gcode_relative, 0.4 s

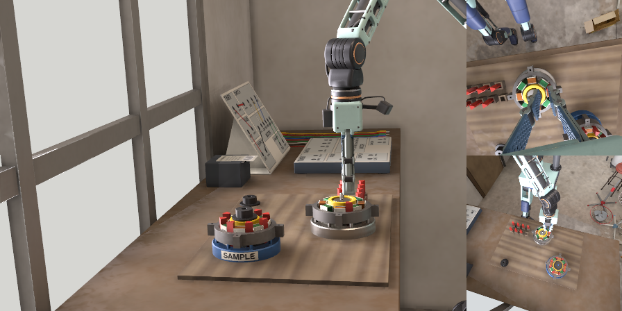R 407 208 123, 0 0 -100, -13 99 0, 20. Base. Camera 272 1652 495, 26 -95 -20, -97 -25 -6

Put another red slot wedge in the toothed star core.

G91 G1 X-2.6 Y-28.2 Z0.1 A-0.3 B-0.2 C-33.9 S24.9
